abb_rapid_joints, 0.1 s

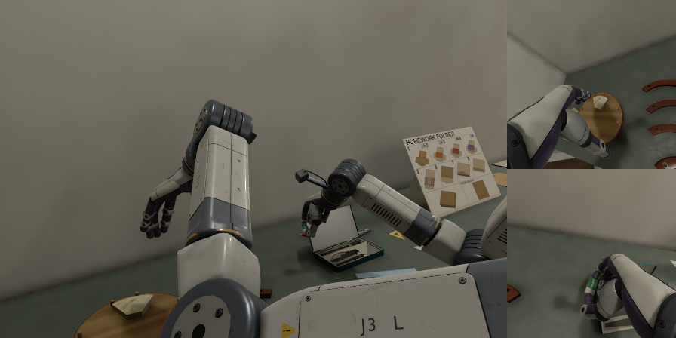R joints 16 23 4 103 2 -85 58, 586 -401 859, 26 18 -95, 57 -82 0, 18, tips 17 23 106, 17 68 108, 6 44 69, -10 41 61, -21 40 55. L joints 67 8 -52 84 28 -97 50, 649 6 1016, 0 0 -100, -100 0 0, 96, tips 15 12 123, 21 -106 124, 4 -106 125, -13 -107 122, -28 -104 102. Torso joints 689. Base. Camera 232 476 1296, 48 -84 -26, -87 -49 -4
T_ROB_R: MoveAbsJ [16.3,22.6,4.4,103.1,2.4,-84.5,57.8], vmax, fine, tool0;
T_ROB_R: g_MoveTo 18.2;
T_ROB_R: Set_thumb [17.0,22.6,106.5];
T_ROB_R: Set_index [17.0,67.9,108.2];
T_ROB_R: Set_middle [6.3,43.6,68.7];
T_ROB_R: Set_ring [-9.7,41.0,60.8];
T_ROB_R: Set_little [-21.3,40.5,55.2];
T_ROB_L: MoveAbsJ [66.6,8.3,-51.8,84.0,28.0,-96.8,49.8], vmax, fine, tool0;
T_ROB_L: g_MoveTo 96.0;
T_ROB_L: Set_thumb [15.0,12.0,123.1];
T_ROB_L: Set_index [21.1,-105.6,124.2];
T_ROB_L: Set_middle [4.0,-106.2,125.3];
T_ROB_L: Set_ring [-12.6,-106.9,121.5];
T_ROB_L: Set_little [-28.2,-104.4,102.2];
Set_torso [689.4];
Set_base [0.0,0.0,0.0];

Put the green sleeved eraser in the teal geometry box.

T_ROB_R: MoveAbsJ [16.3,21.9,6.1,103.6,-3.4,-88.5,63.2], vmax, fine, tool0;
T_ROB_R: g_MoveTo 15.7;
T_ROB_R: Set_thumb [16.7,22.9,105.9];
T_ROB_R: Set_index [17.2,64.9,107.3];
T_ROB_R: Set_middle [6.3,43.6,69.2];
T_ROB_R: Set_ring [-9.8,41.1,60.5];
T_ROB_R: Set_little [-21.0,40.5,55.2];
Set_base [0.0,0.1,0.0];
